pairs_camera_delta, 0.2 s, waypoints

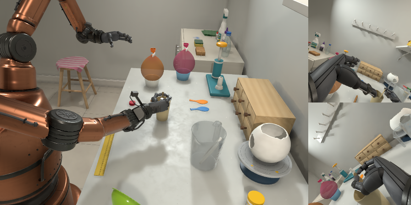R 43 -36 1066, 22 -59 78, 97 14 -17, 2, tips 15 26 91, 16 44 92, 6 38 52, -8 36 47. L -158 -289 1173, 57 60 -56, -82 45 -35, 81, tips 13 10 103, 18 -89 104, 3 -89 105, -11 -90 102. Camera 670, 3 -85 -53

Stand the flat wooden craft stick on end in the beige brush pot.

R: position x=-1 y=+28 z=+15 rotation rx=-0.5 ry=-0.3 rz=-0.3 grip=-2 thumb thumb_x=+1 thumb_y=+6 thumb_z=-3 index index_x=+1 index_y=-5 index_z=-3 middle middle_x=+0 middle_y=+0 middle_z=+0 ring ring_x=+0 ring_y=+0 ring_z=+0 | L: position x=+0 y=+0 z=+0
